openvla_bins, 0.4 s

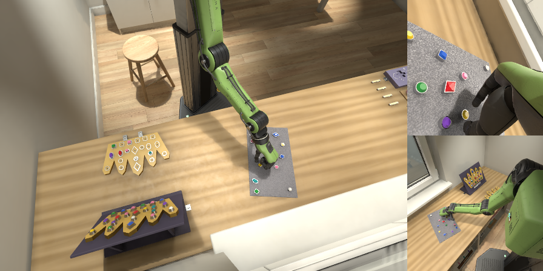R 251 120 878, -19 62 76, 79 56 -26, 15, tips 15 26 124, 15 68 125, 6 44 74, -10 40 66. Base. Camera 882, 0 -42 -91

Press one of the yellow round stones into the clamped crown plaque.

128 132 137 129 128 128 28 128 131 128 129 125 128 128 128 128 128 128 127 128 128 128
